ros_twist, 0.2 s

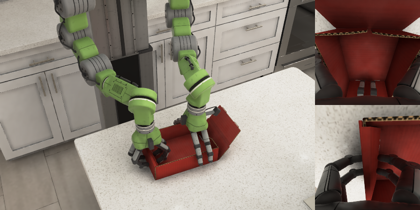R 484 -121 9, 6 0 -100, 7 100 1, 28, tips 18 -15 130, 18 29 131, -18 28 131, -18 -13 130. L 490 39 30, 0 -7 -100, 100 -7 0, 126, tips 18 101 127, 18 -103 128, -18 -103 128, -18 103 128. Base. Camera 1230 -398 923, -71 30 -64, 41 91 -3

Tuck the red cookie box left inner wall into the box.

right_twist: {linear: {x: 0.000, y: 0.000, z: 0.000}, angular: {x: 0.00, y: 0.00, z: 0.00}}
right_gripper: {position: 0.000}
right_thumb: {thumb_x: 0.000, thumb_y: 0.048, thumb_z: -0.028}
right_index: {index_x: 0.000, index_y: -0.079, index_z: -0.039}
right_middle: {middle_x: 0.000, middle_y: -0.073, middle_z: -0.040}
right_ring: {ring_x: 0.000, ring_y: 0.070, ring_z: -0.048}
left_twist: {linear: {x: 0.000, y: 0.000, z: 0.000}, angular: {x: 0.00, y: 0.00, z: 0.00}}
left_gripper: {position: 0.126}
left_thumb: {thumb_x: 0.000, thumb_y: 0.000, thumb_z: 0.000}
left_index: {index_x: 0.000, index_y: 0.000, index_z: 0.000}
left_middle: {middle_x: 0.000, middle_y: 0.005, middle_z: 0.000}
left_ring: {ring_x: 0.000, ring_y: 0.000, ring_z: 0.000}
cmd_vel: {linear: {x: 0.000, y: 0.000}, angular: {z: 0.00}}
